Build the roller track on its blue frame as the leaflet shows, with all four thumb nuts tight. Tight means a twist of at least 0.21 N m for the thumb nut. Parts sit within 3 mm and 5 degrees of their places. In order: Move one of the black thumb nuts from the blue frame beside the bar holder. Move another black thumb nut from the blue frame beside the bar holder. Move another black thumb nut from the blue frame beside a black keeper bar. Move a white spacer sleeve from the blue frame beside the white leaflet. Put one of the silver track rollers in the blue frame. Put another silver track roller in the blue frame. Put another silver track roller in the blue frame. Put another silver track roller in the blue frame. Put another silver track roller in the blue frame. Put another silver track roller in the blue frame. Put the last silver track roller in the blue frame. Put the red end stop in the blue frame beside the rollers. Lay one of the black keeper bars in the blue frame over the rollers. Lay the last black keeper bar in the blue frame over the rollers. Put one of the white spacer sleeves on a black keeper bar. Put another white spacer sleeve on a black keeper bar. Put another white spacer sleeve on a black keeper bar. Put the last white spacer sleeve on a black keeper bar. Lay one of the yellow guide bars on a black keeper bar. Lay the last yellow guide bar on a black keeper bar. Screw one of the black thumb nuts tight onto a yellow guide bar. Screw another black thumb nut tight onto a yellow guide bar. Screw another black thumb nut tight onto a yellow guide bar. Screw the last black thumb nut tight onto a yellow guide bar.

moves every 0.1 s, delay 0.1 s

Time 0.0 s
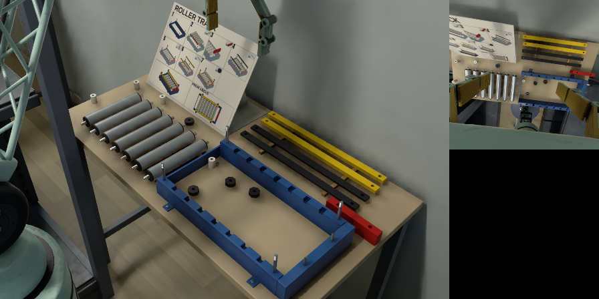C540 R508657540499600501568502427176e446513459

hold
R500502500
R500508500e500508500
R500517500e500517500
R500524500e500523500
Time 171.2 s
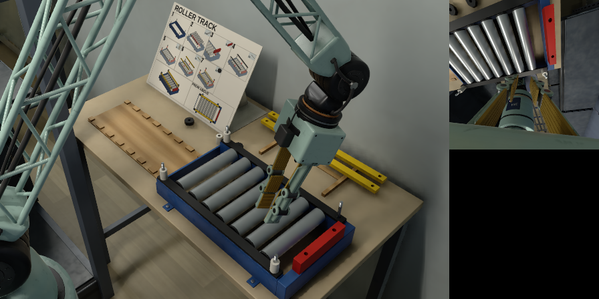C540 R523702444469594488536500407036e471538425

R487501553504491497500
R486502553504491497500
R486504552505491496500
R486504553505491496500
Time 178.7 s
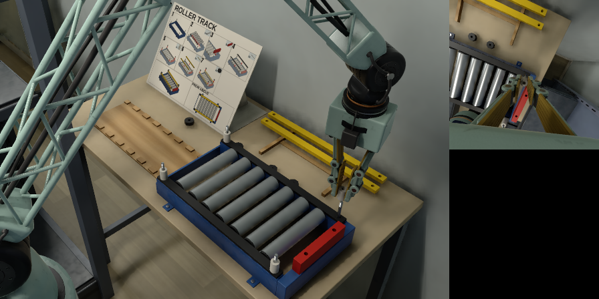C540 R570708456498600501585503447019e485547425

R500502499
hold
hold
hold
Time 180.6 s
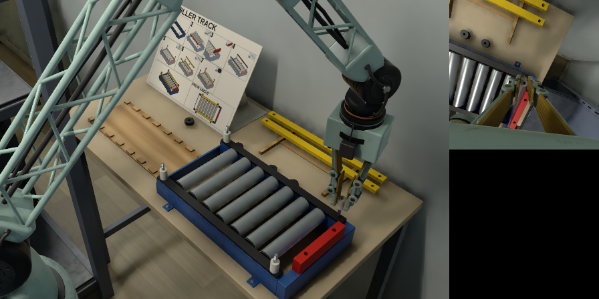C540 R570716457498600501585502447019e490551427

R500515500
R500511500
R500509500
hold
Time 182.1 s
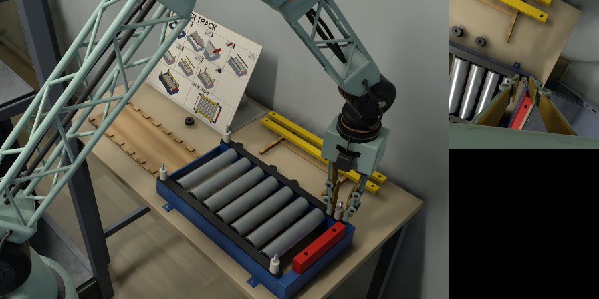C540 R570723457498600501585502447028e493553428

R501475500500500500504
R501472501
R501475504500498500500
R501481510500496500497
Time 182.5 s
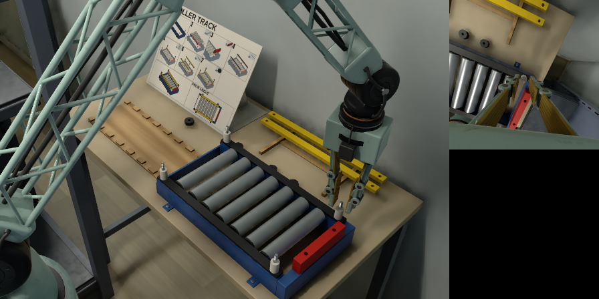C540 R570714457499600501585501447032e488549427

R501491522500490500500
R501499535499485500500
R502505546499480499500
R503508553499476498500
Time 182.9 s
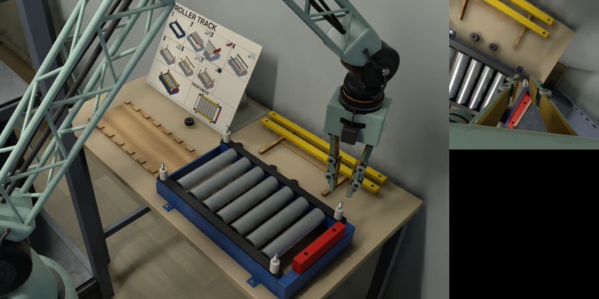C540 R571709468499600500592501462029e486550434

R502511555500475497500
R502512555501475497500
R504513555501475497500
R504513554501475498500
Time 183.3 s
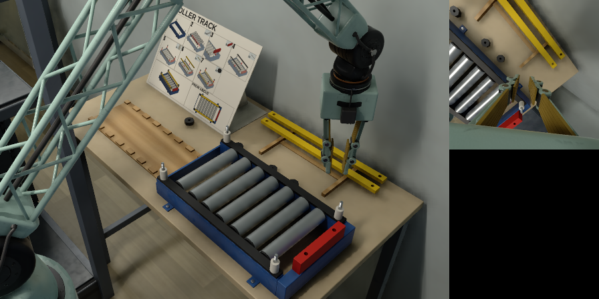C540 R572714490502600499600498497029e488557447

R504514554502475498500
R503514554503475497500
R504516555503475497500
R503517555503475497500
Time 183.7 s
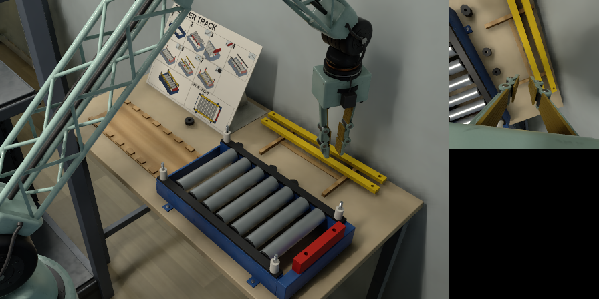C540 R573719510504600500596496529029e490563457

R504517552503477498500
R503516548503479498500
R503518538503482498500
R501519527503487498500
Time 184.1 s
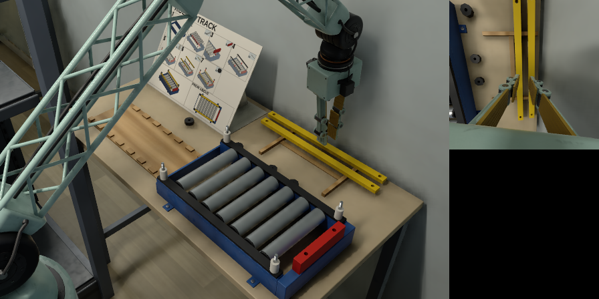C540 R575725532505600502581494559029e493573469

R501515515503493498500
R500511507
R500505501502499499500
hold
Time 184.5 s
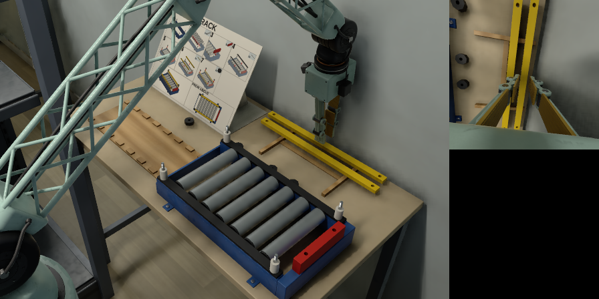C540 R575732540507600505572492568029e494579474

hold
R500500500
hold
hold
R500505500
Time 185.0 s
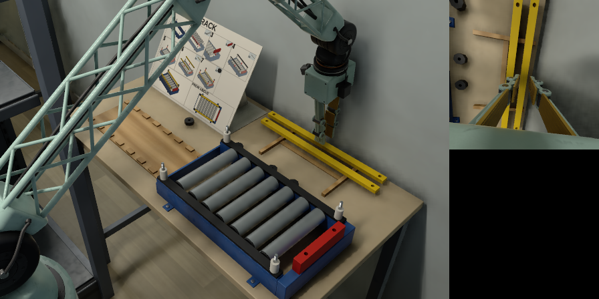C540 R575732540507600506572491569029e494578474

R500510500
R500514501
R500514501
R500512501
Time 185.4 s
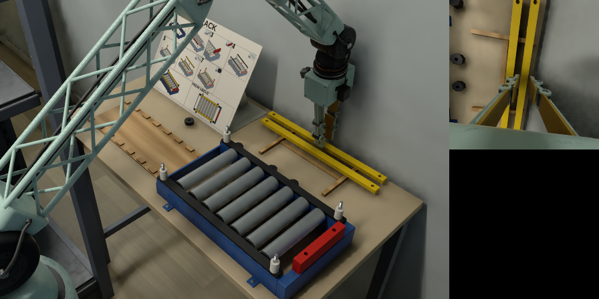C540 R575735540507600506572491569029e495580474

R500509500
R500504500
hold
R500500500500500500485
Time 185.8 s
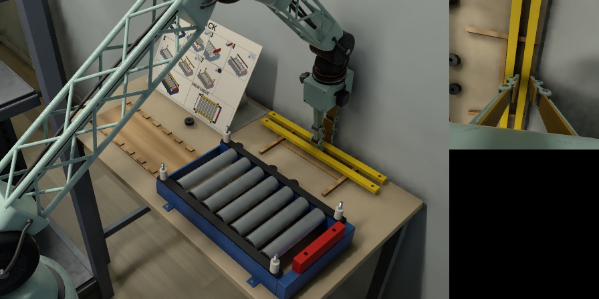C540 R575739540507600506572491569029e496582475

hold
hold
hold
hold
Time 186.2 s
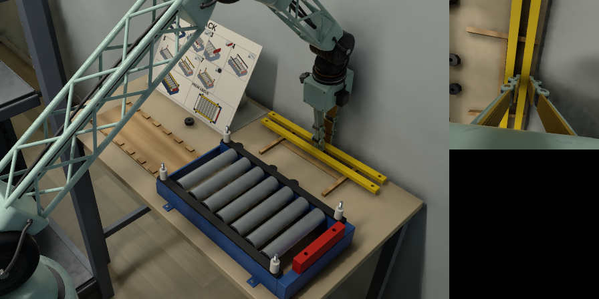C540 R575739540507600506572491569021e496582475

hold
R500493500500500500490
R500484499
R497469497
R492460493
R485454484
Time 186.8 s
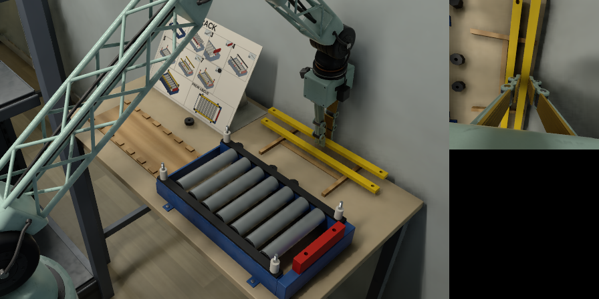C540 R574731539507600506572491569021e492575472

R479457476
R472466468
R467475464
R464483462
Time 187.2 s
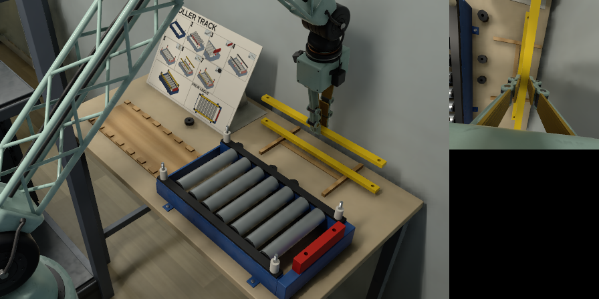C540 R564715529508599507572489568021e481558461

R462487462
R461491461
R460493459498501502500
R461494458
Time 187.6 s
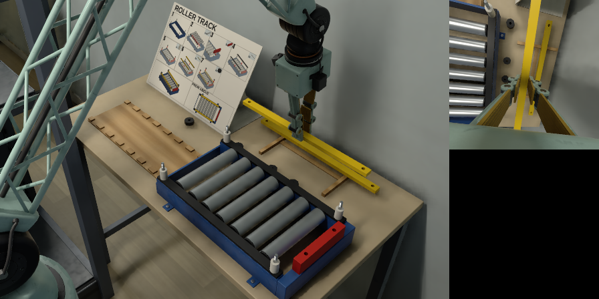C540 R549710513509599507572489568021e470546450

R461495458
R461495459
R462496459
R461495459
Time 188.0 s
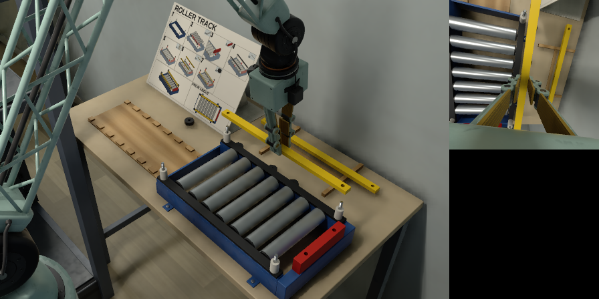C540 R532708496509599507573489568021e458536439

R461496459
R460496459
R462497458
R461497458
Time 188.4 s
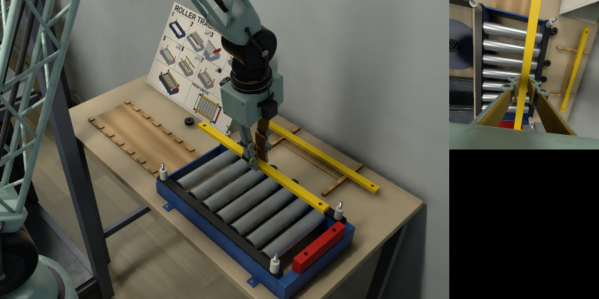C540 R518706481509599507573489568021e450530431

R461497459
R463499461
R467502464
R472507470
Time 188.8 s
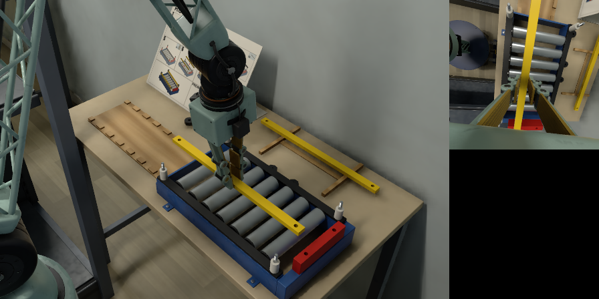C540 R502705464509599507573489568021e438523421

R479510478498501502500
R488511488
R495510495
R499506499
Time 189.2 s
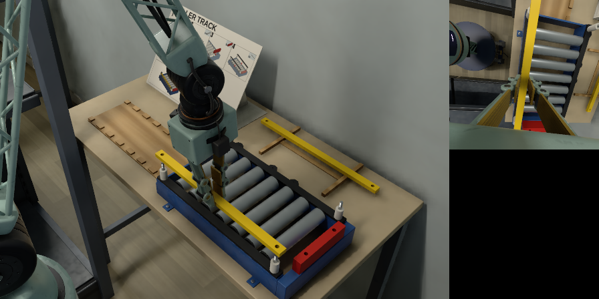C540 R493709454507600506573490567021e436522418

hold
hold
hold
hold
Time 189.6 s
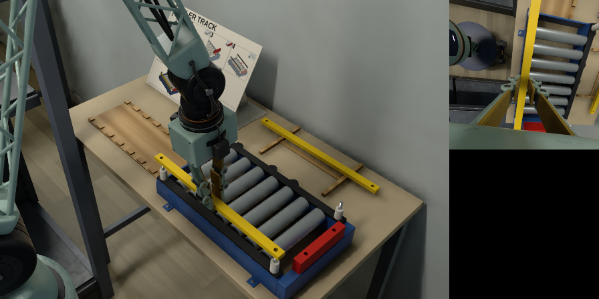C540 R493710454507600505573491568021e437523418

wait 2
R500502500
R500504500
R501507500
R500507500
